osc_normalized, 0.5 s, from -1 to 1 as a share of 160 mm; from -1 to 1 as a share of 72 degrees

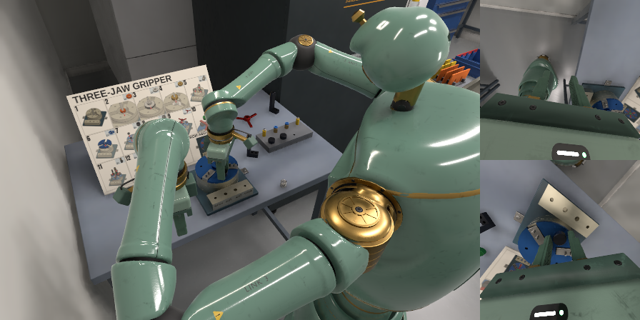R 466 82 89, 0 0 -100, -37 93 0, 31. L 399 322 169, -1 1 -100, 83 -56 -1, 38. Base. Camera 77 567 685, 42 -62 -67, -83 -56 0

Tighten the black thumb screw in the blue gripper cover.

[0.002, -0.004, 0.002, 0.002, -0.001, 0.037, 1.00, 0.000, 0.000, 0.000, 0.000, 0.000, 0.000, 0.30, 0.000, 0.000, 0.000]
